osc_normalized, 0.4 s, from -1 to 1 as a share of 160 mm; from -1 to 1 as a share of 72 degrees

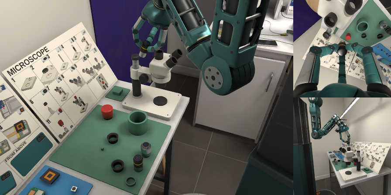R 383 -71 299, 33 13 -94, -40 92 -1, 23, tips 0 -19 151, 17 10 151, -18 10 151. Base. Camera -138 462 677, 55 -55 -63, -72 -69 -1

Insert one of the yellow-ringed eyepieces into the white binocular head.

[-0.121, -0.515, 0.142, 0.052, -0.071, -0.054, 0.88, 0.000, 0.000, 0.000, 0.000, 0.000, 0.000, 0.000, 0.000, 0.000, 0.000, 0.000, 0.000]
